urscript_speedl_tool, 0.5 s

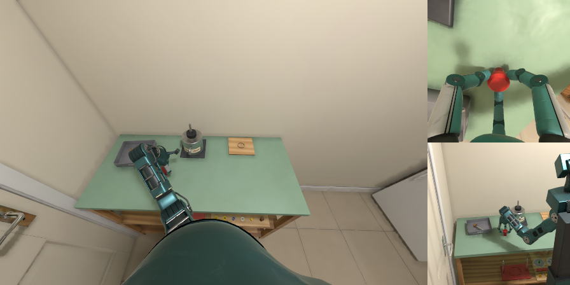R -263 669 394, 0 100 0, -20 0 -98, 35, tips 0 -26 152, 22 13 152, -23 13 151. Base. Camera 714, 0 75 66, 100 0 0

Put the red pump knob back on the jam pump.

speedl(in_tool([0.040, -0.078, -0.146, 0.00, 0.00, 0.14]), a=5)
rq_move(220)
set_thumb([0.000, -0.008, 0.005])
set_index([0.009, 0.003, 0.007])
set_middle([-0.009, 0.004, 0.008])
set_base([0.000, 0.000, 0.000])
